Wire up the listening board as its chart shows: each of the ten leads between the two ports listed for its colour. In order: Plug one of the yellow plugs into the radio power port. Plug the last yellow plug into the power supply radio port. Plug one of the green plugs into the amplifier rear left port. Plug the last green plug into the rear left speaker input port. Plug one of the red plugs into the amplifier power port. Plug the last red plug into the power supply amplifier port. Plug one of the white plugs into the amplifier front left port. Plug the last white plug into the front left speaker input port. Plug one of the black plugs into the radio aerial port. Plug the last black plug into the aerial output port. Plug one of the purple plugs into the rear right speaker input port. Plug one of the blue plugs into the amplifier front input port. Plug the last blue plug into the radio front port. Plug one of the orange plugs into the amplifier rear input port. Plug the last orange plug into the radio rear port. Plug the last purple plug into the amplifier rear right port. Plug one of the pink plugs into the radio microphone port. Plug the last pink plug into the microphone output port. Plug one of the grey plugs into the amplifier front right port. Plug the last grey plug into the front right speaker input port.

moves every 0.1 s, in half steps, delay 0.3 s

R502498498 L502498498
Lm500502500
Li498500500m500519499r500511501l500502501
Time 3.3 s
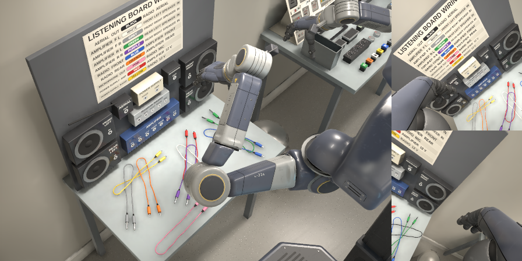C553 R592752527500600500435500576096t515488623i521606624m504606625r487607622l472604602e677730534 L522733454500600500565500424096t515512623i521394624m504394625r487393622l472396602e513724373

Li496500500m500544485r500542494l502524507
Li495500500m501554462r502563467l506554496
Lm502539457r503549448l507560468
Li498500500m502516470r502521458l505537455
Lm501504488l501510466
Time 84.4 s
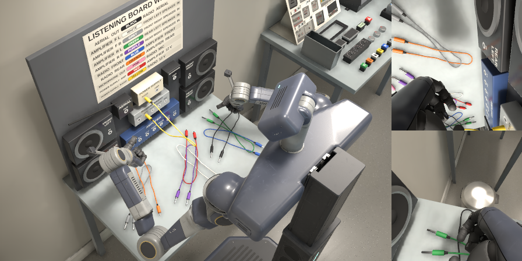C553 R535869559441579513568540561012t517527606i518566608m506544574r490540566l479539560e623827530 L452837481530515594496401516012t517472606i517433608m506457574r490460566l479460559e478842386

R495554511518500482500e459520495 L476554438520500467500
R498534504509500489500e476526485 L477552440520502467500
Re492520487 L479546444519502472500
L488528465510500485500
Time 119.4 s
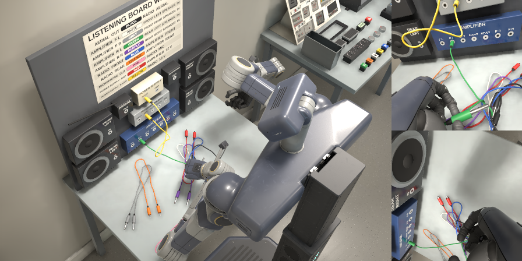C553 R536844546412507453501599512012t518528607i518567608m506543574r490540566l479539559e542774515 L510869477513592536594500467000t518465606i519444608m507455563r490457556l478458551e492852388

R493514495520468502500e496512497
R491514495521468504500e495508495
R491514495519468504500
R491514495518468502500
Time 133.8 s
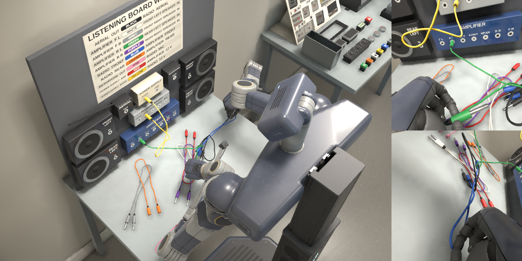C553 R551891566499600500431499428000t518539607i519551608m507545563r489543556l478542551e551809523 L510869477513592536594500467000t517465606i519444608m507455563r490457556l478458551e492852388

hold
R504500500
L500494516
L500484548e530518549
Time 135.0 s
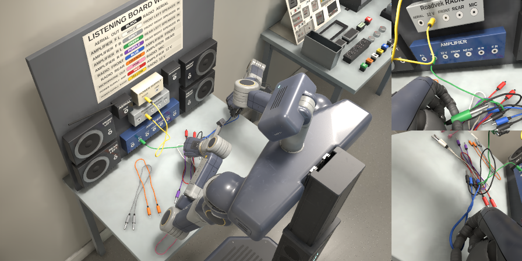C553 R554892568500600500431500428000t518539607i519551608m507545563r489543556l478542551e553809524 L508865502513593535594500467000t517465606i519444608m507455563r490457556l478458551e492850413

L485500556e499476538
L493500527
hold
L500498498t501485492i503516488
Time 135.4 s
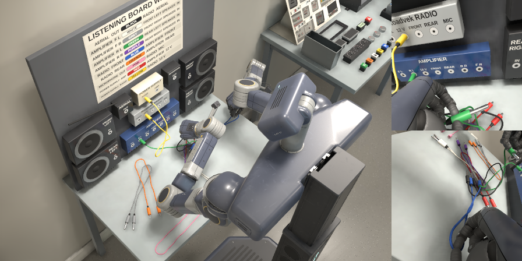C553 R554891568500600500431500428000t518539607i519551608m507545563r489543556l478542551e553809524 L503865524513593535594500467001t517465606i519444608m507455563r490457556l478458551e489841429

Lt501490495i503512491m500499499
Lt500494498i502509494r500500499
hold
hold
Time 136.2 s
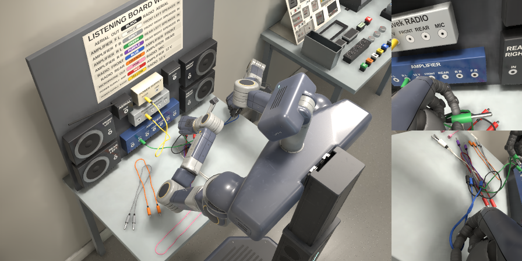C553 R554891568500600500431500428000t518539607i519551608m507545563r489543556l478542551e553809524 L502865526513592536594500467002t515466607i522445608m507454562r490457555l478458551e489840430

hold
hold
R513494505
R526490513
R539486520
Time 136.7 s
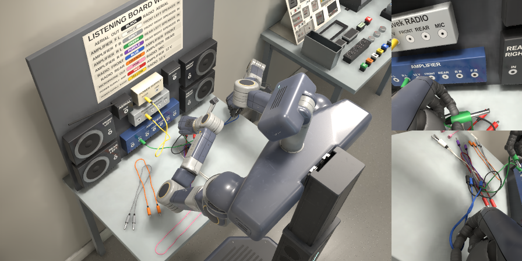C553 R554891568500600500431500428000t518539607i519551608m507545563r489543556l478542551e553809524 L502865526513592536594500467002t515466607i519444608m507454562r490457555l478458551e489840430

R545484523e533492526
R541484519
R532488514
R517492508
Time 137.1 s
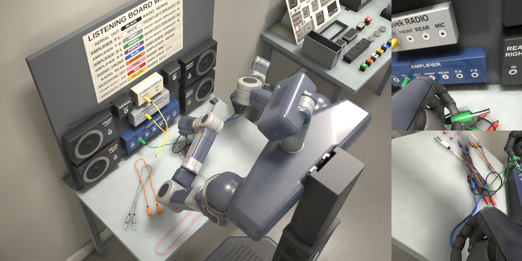C553 R561889572500600500431500428000t518539607i519551608m507545563r489543556l478542551e558808528 L502865526513592536594500467002t515466607i519444608m507454562r490457555l478458551e489840430

Lt502493496i502508494
hold
hold
hold
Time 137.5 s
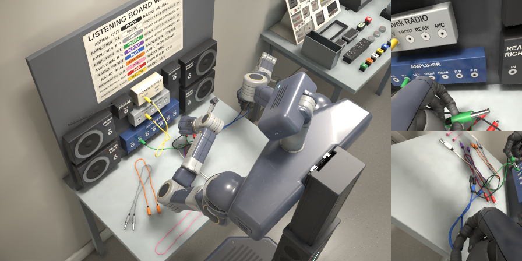C553 R565888575499600500431499428000t518539607i519551608m507545563r489543556l478542551e561808531 L502865526513592536594500467002t515466607i519444608m507454562r490457555l478458551e489840430

R516500502
R537504508
R557508507
R569510502500504500500
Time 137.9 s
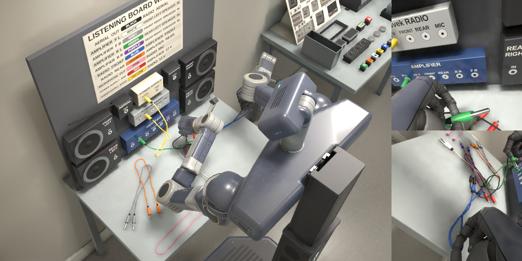C553 R566888575499600500431500428000t518539607i519551608m507545563r489543556l478542551e561808531 L502865526513592536594500467002t516466606i519444607m507454562r490457555l478458551e489840430

R575508483500516500500e519502508
R572506461500528500500 L500498496
R557504441500534500500
R544504428500534500500
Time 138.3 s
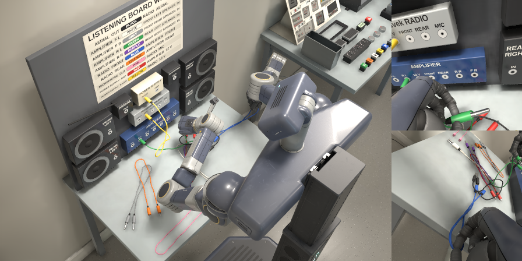C553 R581890576499600500427499432000t518539607i519551608m507545563r489543556l478542551e569810535 L502865526513592536594500467002t516466606i519444607m507454562r490457555l478458551e489840430

R531506420500534498500e467504480
R522506415500534498500e468496482
R512506414500532500500
R504506415500532500500
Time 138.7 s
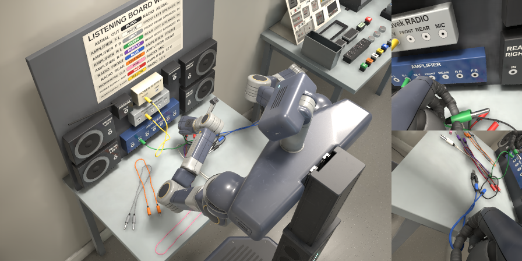C553 R591891564499600500414499450000t518539607i519551608m507545563r489543556l478542551e565811532 L502865526513592536594500467002t516466606i519444607m507454562r490457555l478458551e489840430

R499506426498528500500 Lt502493497i501508496
R499506440498522500500
R500504466500512500500
R499500488500504500500
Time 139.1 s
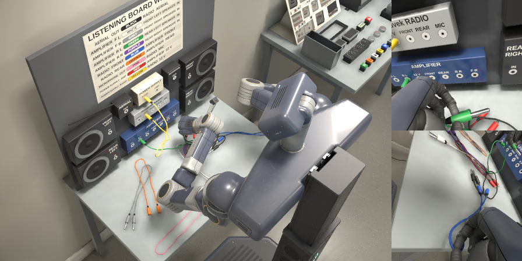C553 R593893545500600501404500473000t518539607i519551608m507545563r489543556l478542551e558811527 L502865526513592536594500467002t516466606i519444607m507454562r490457555l478458551e489840430

R500498498
hold
L501498492t502492496i502508495
L510498469500496500500t502491496i502509495
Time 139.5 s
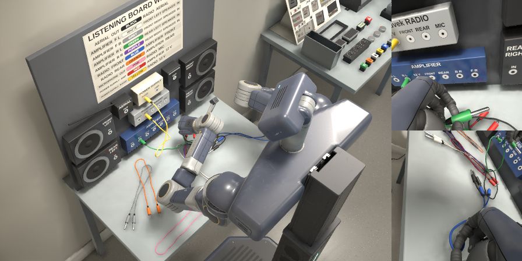C553 R593894540500600500402500480000t518539607i519551608m507545563r489543556l478542551e555811525 L502865526513592536594500467002t517466607i519444608m507454562r490457555l478458551e489840430

L519498443500494500500
L521500421500492500500t502490495i501510494
L517502409500490500500t502488494i501512493e509534444
L511504404500490500500t502486492i501513491e512534436
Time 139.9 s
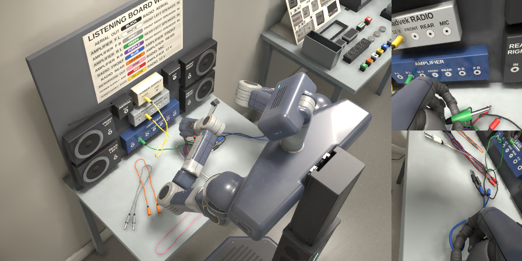C553 R593894540500600500402500480000t518539607i519551608m507545563r489543556l478542551e555811525 L504865522512592536595500469002t517466606i520444608m507454562r490457555l478458551e489841428

L502508403500490500500t502484491i501514490e519536427
L495510404498490500500t503483490i503516489e526536418
L487512405498490500500e536532411
L481512412498490500500e537524407
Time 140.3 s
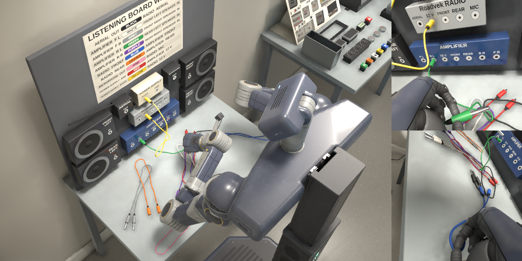C553 R593894540499600500402500480000t518539607i519551608m507545563r489543556l478542551e556811525 L507866503509592538597500475002t517466606i520444608m507454562r490457555l478458551e492849416

L480510418500490500500e506504419
L479510424500492502500
L475512428498492502500
L482508450
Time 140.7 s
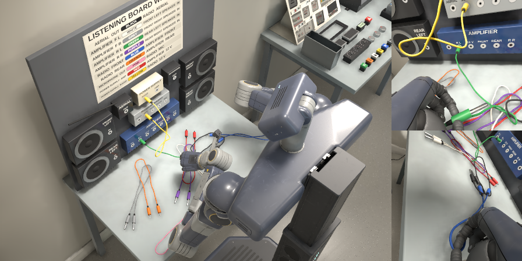C553 R593894540500600500402500480000t518539607i519551608m507545563r489543556l478542551e556811525 L504868483507592538598500483001t518465606i519444608m507454562r490457555l478458551e499856397

L493504477498498498500
hold
hold
hold
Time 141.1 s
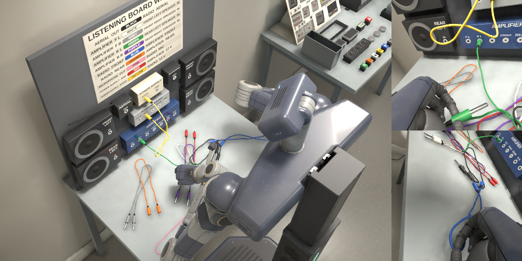C553 R592894540500600500402500480000t518539607i519551608m507545563r489543556l478542551e556811525 L500870471504592539599501487001t518465606i519444608m507454562r490457555l478458551e494853383

hold
hold
L502502498
hold
hold
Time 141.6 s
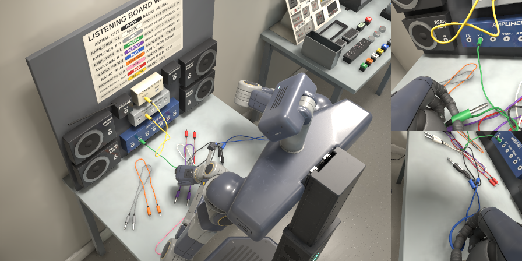C553 R592894540500600500402500480000t518539607i519551608m507545563r489543556l478542551e555811525 L500870471505592538599500487001t518465606i519444608m507454562r490457555l478458551e494852382

L480502482505488491500
L460504469512478480500
L453502461513474476500
L453502463513474474500
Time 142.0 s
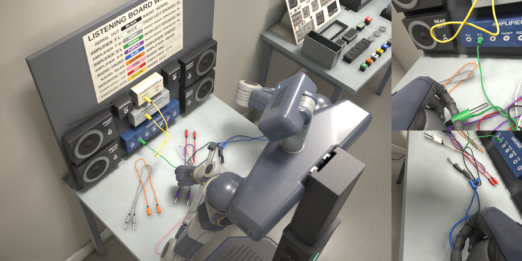C553 R593894540500600500402500480000t518539607i519551608m507545563r489543556l478542551e555811525 L500870471505592538599499488001t518465606i519444608m507454562r490457555l478458551e494852382

L452504468515474474500t501484491
L450504470513474476500
L448504472513474476500
L447504476513474476500
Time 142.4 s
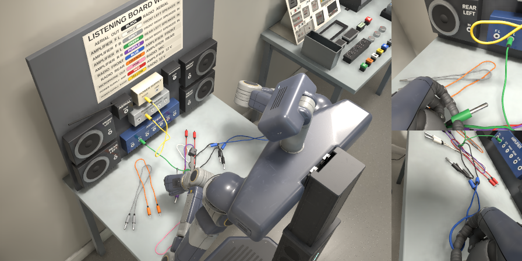C553 R592894540500600500402500480000t518539607i519551608m507545563r489543556l478542551e555811525 L489871464513586549598481507001t518465606i519444608m507454562r490457555l478458551e494849370

L445504480513474476500
L446504486513476476500
L445504496513476476500
L444506505513474476500
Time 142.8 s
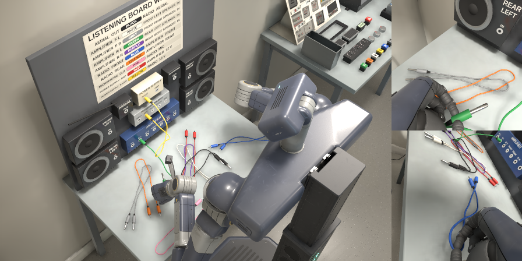C553 R593894540500600500402500480000t518539607i519551608m507545563r489543556l478542551e555811525 L478872459517577561590462523001t518465606i519444608m507454562r490457555l478458551e499846360

L447506512513474476500e500516532
L448504518513474476500e488512536
L451504524513474476500e480510539
L453504528514474478500e474504535
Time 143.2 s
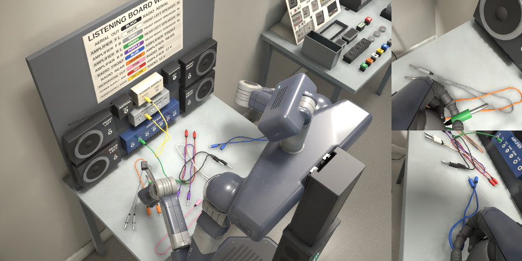C553 R592894540500600500402500480000t518539607i519551608m507545563r489543556l478542551e555811525 L466873459518567572575444534001t518465606i519444608m507454562r490457555l478458551e503849361

L455504532514474478500e470500534
L454504536514474478500e466494534
L453504544512478480500e454486536
L452504552509484487500e446480539
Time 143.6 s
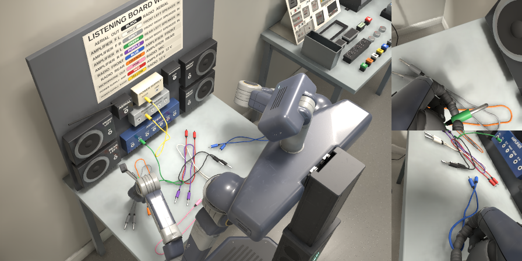C553 R592894540500600500402500480000t518539607i519551608m507545563r489543556l478542551e555811525 L453874466513555582554426541001t518465606i519444608m507454562r490457555l478458551e497851371

L456504554503492494500
L464502549
L479500529
hold
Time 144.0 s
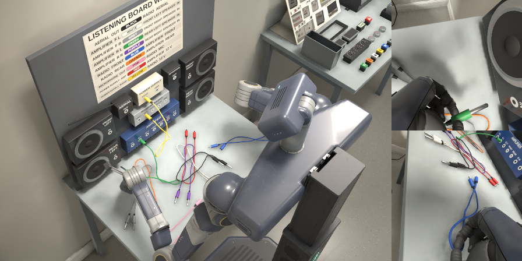C553 R592894540500600500402500480000t518539607i519551608m507545563r489543556l478542551e555811525 L444875476509549587540418542001t518465606i519444608m507454562r490457555l478458551e489848377

L502498498
hold
hold
R495514489 L500500498502500500500
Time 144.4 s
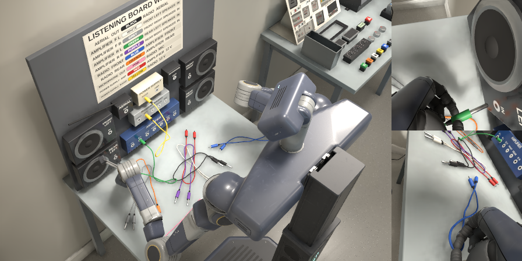C553 R592894540500600500402500480000t518539607i519551608m507545563r489543556l478542551e555811525 L440875482509549587540418542001t518465606i519444608m507454562r490457555l478458551e483845382

R491528479e495508493
R491528475 L502498498
R493522479
R497512488
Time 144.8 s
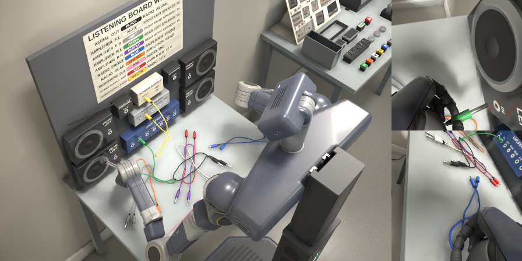C553 R592896538500600500402500480000t518539607i519551608m507545563r489543556l478542551e555812525 L440875482509548587540418541001t518465606i519444608m507454562r490457555l478458551e483846382

R500504496
hold
hold
hold
